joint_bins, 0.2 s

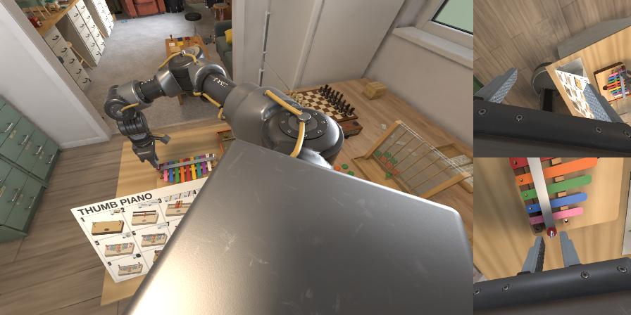R joints 84 37 -104 78 -72 -1 92, 572 -342 899, 0 0 -100, -63 78 0, 26. L joints 127 -11 -142 43 -84 66 129, 625 108 1279, 0 0 -100, 0 -100 0, 110. Torso joints 813. Head -66 52. Camera 81 -68 1502, 25 -56 -79, -91 -41 0

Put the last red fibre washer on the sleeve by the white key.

128 145 130 153 126 122 130 60 128 128 128 128 128 128 128 255 128 128 128
